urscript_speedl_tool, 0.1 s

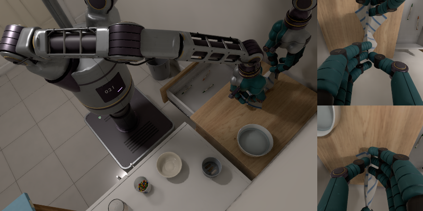R 300 996 583, 19 98 5, -65 9 76, 0, tips 0 -15 232, 37 7 233, 0 13 236, -37 2 233. L 427 892 694, 0 100 0, -66 0 75, 0, tips 0 8 229, 37 -7 232, 0 -18 236, -37 -5 232. Camera 1220, -13 86 49, 99 15 0

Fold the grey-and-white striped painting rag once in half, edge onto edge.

speedl(in_tool([0.023, -0.026, -0.134, -0.10, 0.11, 0.01]), a=5) # right
rq_move(255) # right
set_thumb([0.000, 0.010, -0.009]) # right
set_index([0.000, -0.010, -0.010]) # right
set_middle([0.000, 0.000, -0.010]) # right
set_ring([0.000, 0.000, -0.010]) # right
speedl(in_tool([-0.012, -0.019, 0.016, 0.00, 0.00, 0.00]), a=5) # left
rq_move(255) # left
set_thumb([0.000, 0.000, 0.000]) # left
set_index([0.000, 0.000, 0.000]) # left
set_middle([0.000, 0.000, 0.000]) # left
set_ring([0.000, 0.000, 0.000]) # left
